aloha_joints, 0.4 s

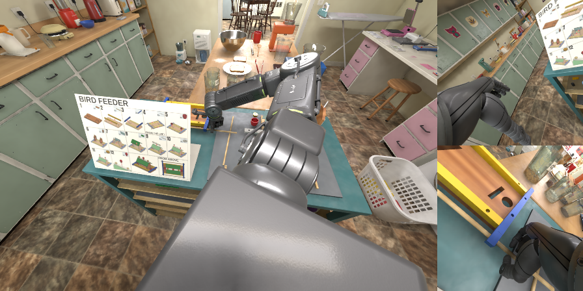R joints 11 94 -40 109 60 -63 100, 370 -496 20, -9 27 -96, 33 -90 -29, 9, tips 15 24 90, 15 55 92, 5 37 62, -9 34 55, -19 34 49. L joints 92 62 -96 125 43 -56 64, 532 171 192, 25 -7 -97, -93 25 -26, 81, tips 13 10 103, 18 -89 104, 3 -90 105, -11 -90 102, -24 -88 86. Torso joints 755. Base. Head -60 52. Camera 90 -66 558, 31 -53 -79, -87 -50 0
[1.608, 1.074, -1.672, 2.177, 0.751, -0.970, 1.123, 1.00, 0.013, 0.010, 0.103, 0.018, -0.089, 0.104, 0.003, -0.090, 0.105, -0.011, -0.090, 0.102, -0.024, -0.088, 0.086, 0.198, 1.636, -0.704, 1.909, 1.055, -1.097, 1.749, 0.11, 0.015, 0.024, 0.090, 0.015, 0.055, 0.092, 0.005, 0.037, 0.062, -0.009, 0.034, 0.055, -0.019, 0.034, 0.049, 0.755, 0.000, 0.000, 0.000, -1.046, 0.907]

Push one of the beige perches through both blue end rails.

[1.608, 1.074, -1.672, 2.178, 0.751, -0.970, 1.123, 1.00, 0.013, 0.010, 0.103, 0.018, -0.089, 0.104, 0.003, -0.090, 0.105, -0.011, -0.090, 0.102, -0.024, -0.088, 0.086, 0.204, 1.650, -0.698, 1.908, 1.086, -1.101, 1.729, 0.12, 0.015, 0.024, 0.090, 0.015, 0.055, 0.092, 0.005, 0.037, 0.061, -0.009, 0.034, 0.055, -0.018, 0.033, 0.050, 0.755, 0.000, 0.000, 0.000, -1.044, 0.907]
